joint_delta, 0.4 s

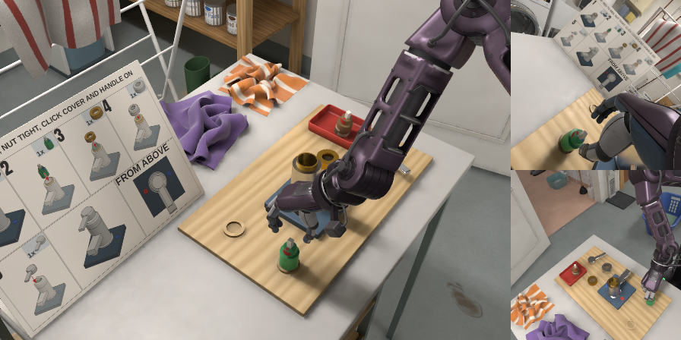R joints -44 131 2 125 28 -41 123, 439 -321 972, 0 0 -100, 94 -35 0, 42, tips 13 12 105, 20 67 105, 6 67 105, -8 34 56, -18 33 50. Torso joints 729. Base. Camera 427 248 1683, 9 -70 -71, -99 -14 1

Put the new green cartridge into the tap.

R470488516491480493505500t500500500i500500500m500500500r500500500l500500500 B500500500
